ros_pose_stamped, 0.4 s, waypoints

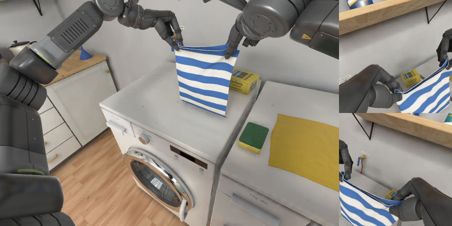R 593 197 260, 27 40 -88, 93 13 35, 0, tips 14 39 125, 24 50 126, 7 51 126, -10 43 56, -22 42 51. L 593 364 262, 25 -41 -88, -93 16 -34, 0, tips 15 -39 126, 23 -50 125, 8 -50 127, -10 -43 56, -22 -42 51. Head 36 32. Camera 150 56 424, 59 50 -63, 58 -81 -10
right_pose: {position: {x: 0.5929, y: 0.1967, z: 0.2597}, orientation: {x: -0.610, y: -0.752, z: -0.247, w: 0.021}}
right_gripper: {position: 0.0000}
right_thumb: {thumb_x: 0.0145, thumb_y: 0.0390, thumb_z: 0.1255}
right_index: {index_x: 0.0237, index_y: 0.0500, index_z: 0.1256}
right_middle: {middle_x: 0.0072, middle_y: 0.0507, middle_z: 0.1261}
right_ring: {ring_x: -0.0102, ring_y: 0.0431, ring_z: 0.0560}
right_little: {little_x: -0.0219, little_y: 0.0415, little_z: 0.0505}
left_pose: {position: {x: 0.5935, y: 0.3637, z: 0.2623}, orientation: {x: 0.600, y: -0.761, z: 0.245, w: 0.027}}
left_gripper: {position: 0.0000}
left_thumb: {thumb_x: 0.0148, thumb_y: -0.0388, thumb_z: 0.1256}
left_index: {index_x: 0.0233, index_y: -0.0504, index_z: 0.1254}
left_middle: {middle_x: 0.0084, middle_y: -0.0496, middle_z: 0.1270}
left_ring: {ring_x: -0.0099, ring_y: -0.0431, ring_z: 0.0559}
left_little: {little_x: -0.0217, little_y: -0.0415, little_z: 0.0512}
head: {pan: 0.634, tilt: 0.553}

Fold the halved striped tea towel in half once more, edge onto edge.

right_pose: {position: {x: 0.6320, y: 0.1961, z: 0.3030}, orientation: {x: -0.613, y: -0.752, z: -0.240, w: 0.040}}
right_thumb: {thumb_x: 0.0167, thumb_y: 0.0609, thumb_z: 0.1169}
right_index: {index_x: 0.0207, index_y: 0.0398, index_z: 0.1219}
right_middle: {middle_x: 0.0055, middle_y: 0.0413, middle_z: 0.1212}
right_ring: {ring_x: -0.0104, ring_y: 0.0433, ring_z: 0.0559}
right_little: {little_x: -0.0215, little_y: 0.0415, little_z: 0.0504}
left_pose: {position: {x: 0.6321, y: 0.3636, z: 0.3045}, orientation: {x: 0.615, y: -0.752, z: 0.233, w: 0.049}}
left_thumb: {thumb_x: 0.0167, thumb_y: -0.0616, thumb_z: 0.1169}
left_index: {index_x: 0.0217, index_y: -0.0420, index_z: 0.1215}
left_middle: {middle_x: 0.0050, middle_y: -0.0381, middle_z: 0.1198}
left_ring: {ring_x: -0.0101, ring_y: -0.0428, ring_z: 0.0558}
left_little: {little_x: -0.0213, little_y: -0.0414, little_z: 0.0516}
head: {pan: 0.632, tilt: 0.552}
